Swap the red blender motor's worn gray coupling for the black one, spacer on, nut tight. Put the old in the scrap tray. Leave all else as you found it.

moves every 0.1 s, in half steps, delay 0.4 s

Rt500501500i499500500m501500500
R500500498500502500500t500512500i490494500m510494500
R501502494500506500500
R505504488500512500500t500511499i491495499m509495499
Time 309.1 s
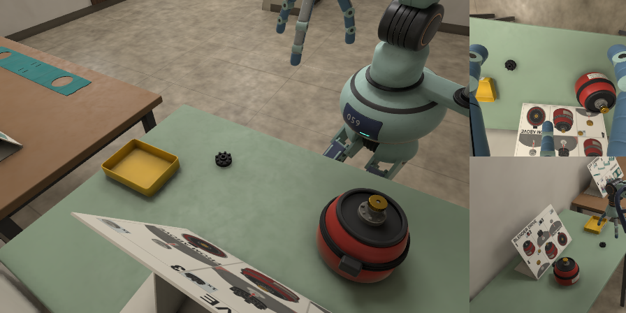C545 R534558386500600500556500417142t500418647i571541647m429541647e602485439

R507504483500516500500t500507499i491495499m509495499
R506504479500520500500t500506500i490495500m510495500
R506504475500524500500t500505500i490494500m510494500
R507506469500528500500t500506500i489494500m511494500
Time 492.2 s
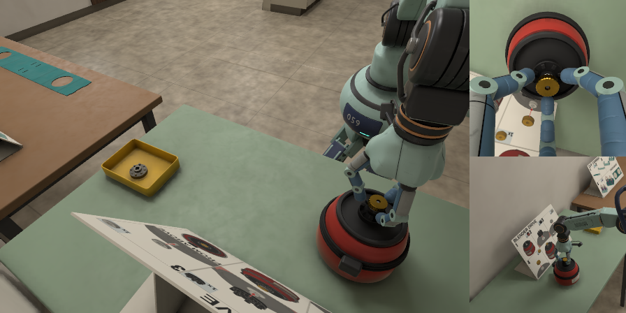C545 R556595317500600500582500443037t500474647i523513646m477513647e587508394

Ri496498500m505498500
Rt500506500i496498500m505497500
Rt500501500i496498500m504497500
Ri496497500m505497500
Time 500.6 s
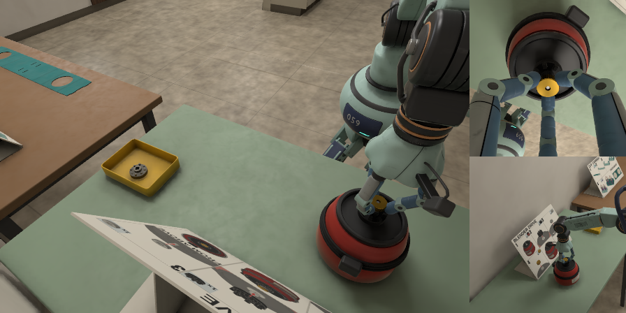C545 R556595317500600500415500553020t500482646i516509646m485510646e587508394

R500496500500512500500
R500498500500516500500
R500498500500520500500
R500498498500524500500
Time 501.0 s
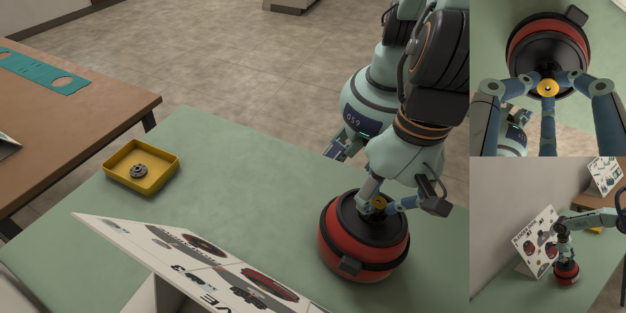C545 R556595317500600500417500555020t500482646i516509646m485509646e587508394

R500498498500524500500
R500498500500524500500
R500498500500522502500
R500498500500518502500
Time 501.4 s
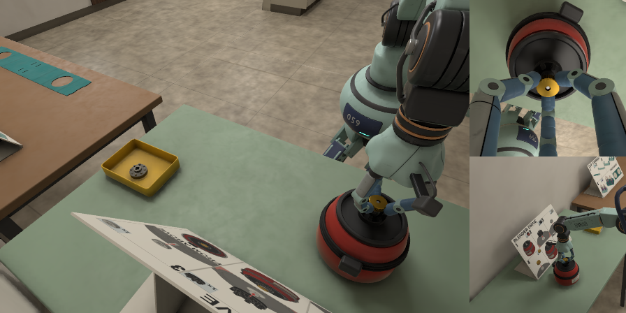C545 R556595317500600500424500565020t500482646i516509646m485510646e587508394

R500498498500514500500
Ri465481472m533477471
hold
hold
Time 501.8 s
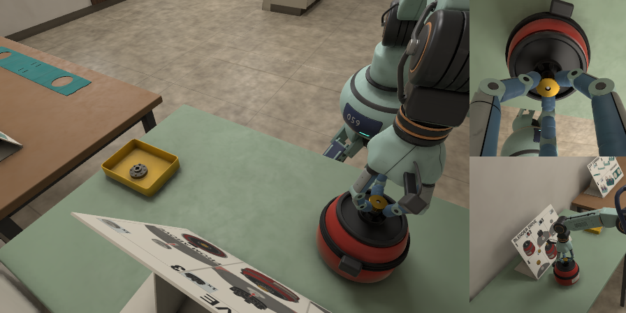C545 R556595317500600500436500577020t500482646i517508646m485510646e587508394

R500498500500506500500
R500498500500512500500
R500498500500516500500
R500498500500520500500
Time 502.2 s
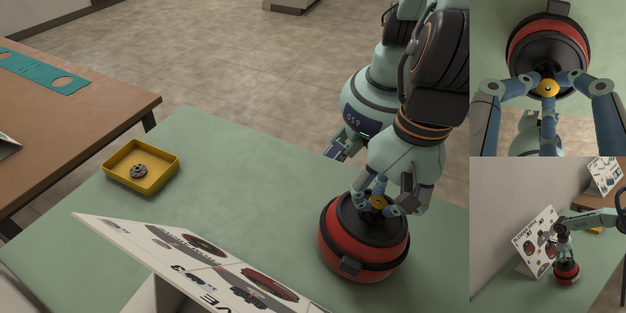C545 R556595317500600500439500579020t500482646i516509646m485510646e587508394

R500498500500524500500
R500498500500524500500
R500498500500524500500i465482472m533476471
R500498498500524500500
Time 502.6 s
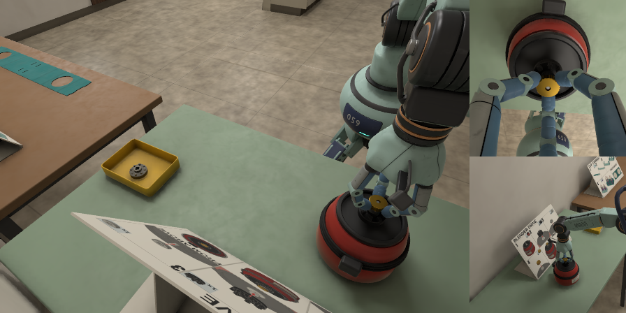C545 R556595317500600500447500585020t500482646i517509646m485510646e587508394

R500498498500518500500
R500498500500514502500
hold
R500498500500502500500
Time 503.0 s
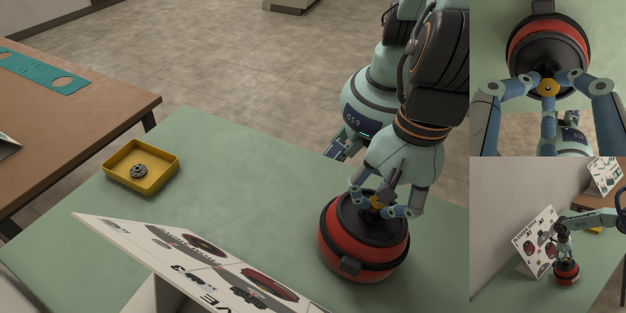C545 R556595317500600500463500593020t500482646i517508646m485510646e587508394

hold
hold
Ri464483472m532475471
hold
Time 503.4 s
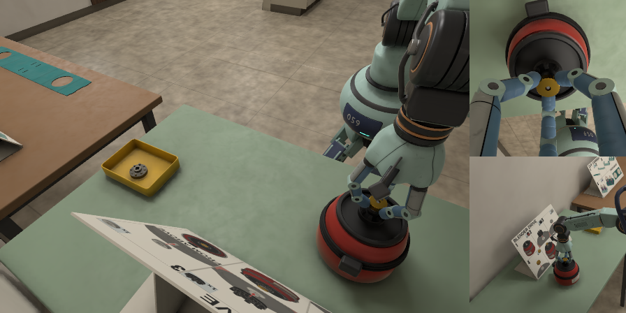C545 R556595317500600500470500595020t500482646i517509646m485510646e587508394

hold
hold
R500500500500504500500
R498500500500508500500
R498500500500512500500
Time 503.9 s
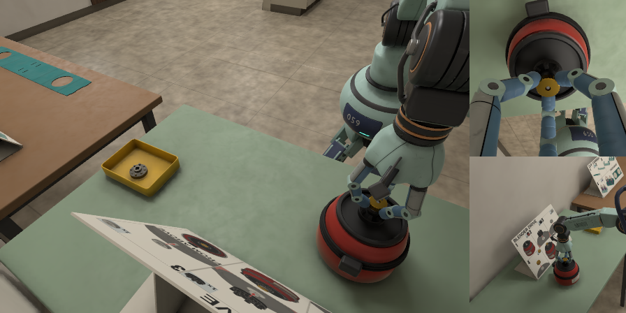C545 R556595317500600500470500595020t500482646i517509646m485510646e587508394

R500500500500514500500
R500500500500516500500
R500500500500518500500
R500500500500520500500
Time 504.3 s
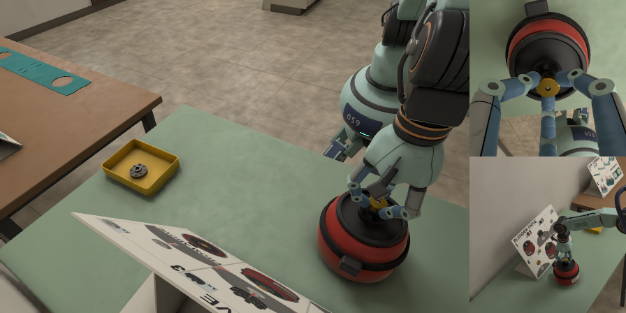C545 R556595317500600500473500596020t500482646i516509646m485509646e587508394

R500498500500520500500
R500498500500520500500
R500500500500522500500
R500500500500522500500
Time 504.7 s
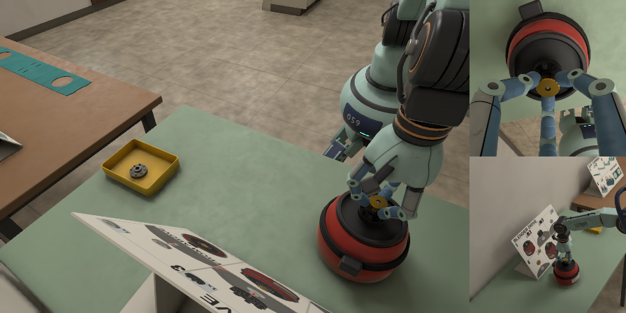C545 R556595317500600500483500598020t500482646i516509646m485509646e587508394

R498500500500520500500
R500500500502518500500i463485472m531474471
R500500500502516500500
R500500500500512500500t500530481m530472470
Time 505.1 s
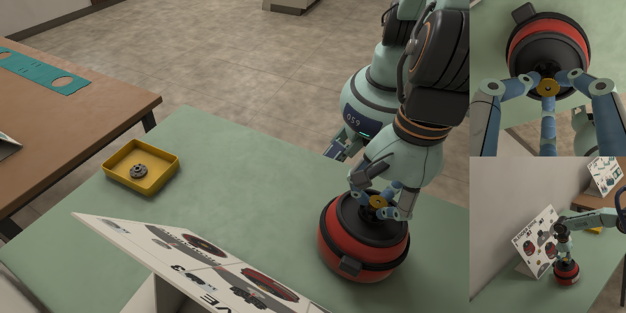C545 R556595317500600500497500600020t500482646i517508646m485510646e587508394

R500500500500508500500
hold
hold
hold
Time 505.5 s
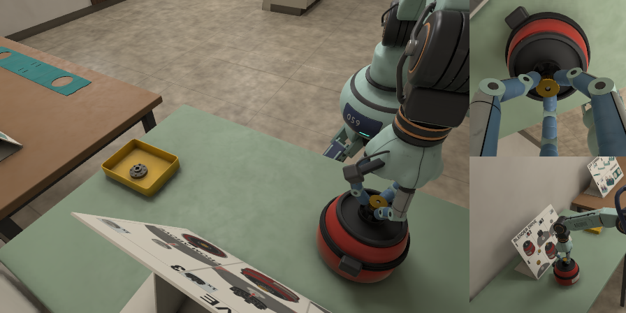C545 R556596317500600500510500599020t500482646i517507645m486512646e587508394

hold
hold
Rm533478471
hold
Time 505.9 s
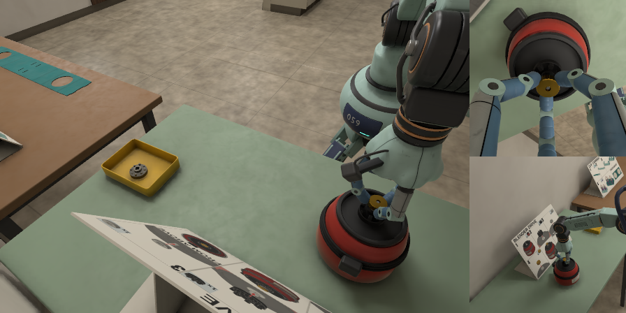C545 R556596317500600500513500599020t500482646i516509646m483507646e587508394

hold
Rt500516492i479491488m519487488
Rt500499500i499500500m501500500
Rt500498500i502501500m498501500
Rt500496500i503502500m497501500
R500502500t500492500i507505500m492504500
Rt500490500i508506500m492506500
Rt500493500i505504500m494505500
Rt500498500m498503500
R500496500t500490500i509505500m491506500
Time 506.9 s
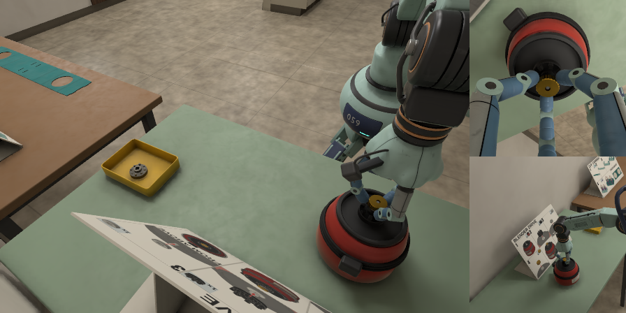C545 R556595317500600500513500599026t500479646i519510646m481509646e587508394

R500492500t500479500i519511500m482512500
R500482500t500468500i528516500m472517500
R500470500t500463500i533519500m467519500
R500460500t500467500i531517500m470518500
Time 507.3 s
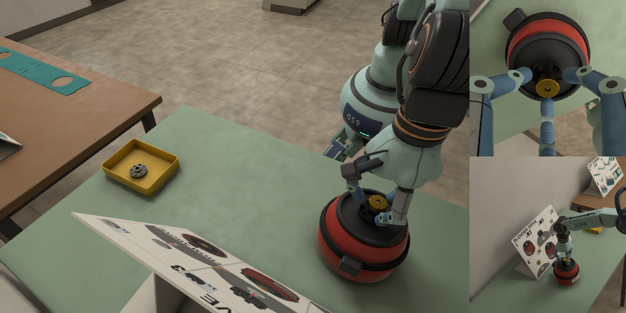C545 R556596317500600500514500599042t500470646i525515646m474514646e587508394

R500452502
R500446504t500490499
R501442508
R502442520
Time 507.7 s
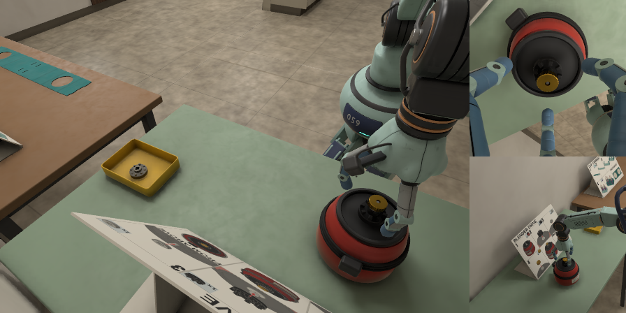C545 R556592317500600500514500599102t500439647i550529647m449529648e587507395

R503448538
R503458554
R504468564
R504474566
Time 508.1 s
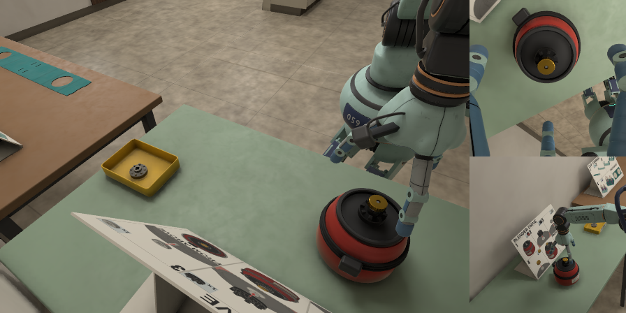C545 R556580318500600500514500599142t500418647i571541647m429541647e588505397

R504478564
R503480560
R503482556
R502484548
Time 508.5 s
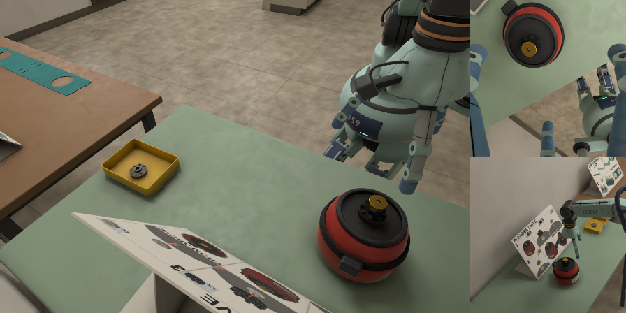C545 R557571328500600500514500599142t500418646i571541647m429541647e591497408

R502488540
R501490530
R502494520
R501498512
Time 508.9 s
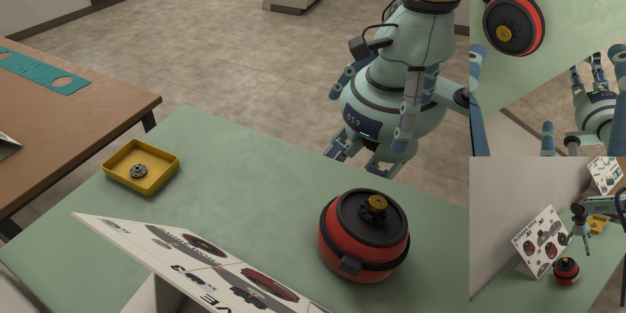C545 R557566342500600500514500599142t500418646i571541647m429541647e595491420

hold
hold
hold
hold
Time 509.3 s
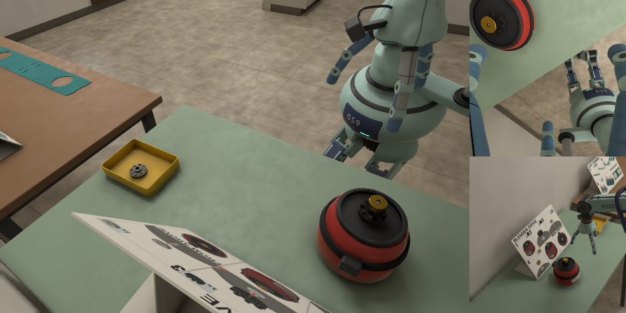C545 R558564349500600500514500599142t500418646i571541647m429541647e597488425

hold
hold
hold
hold
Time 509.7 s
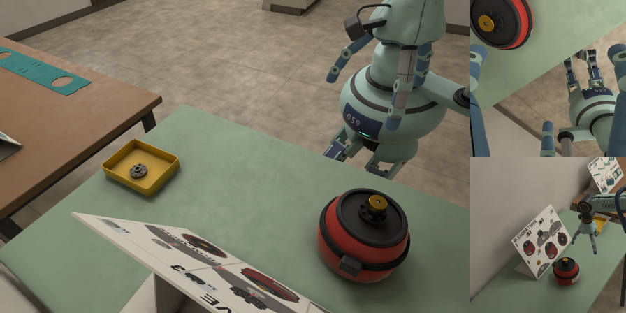C545 R558564349500600500514500599142t500418646i571541647m429541647e597488426

hold
hold
hold
hold
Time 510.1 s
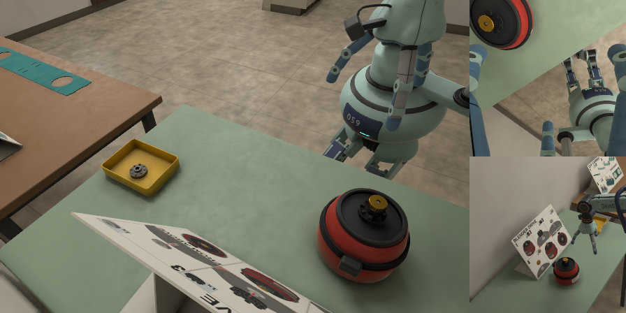C545 R558564349500600500514500599142t500418646i571541647m429541647e597488426

hold
hold
hold
hold
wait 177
done
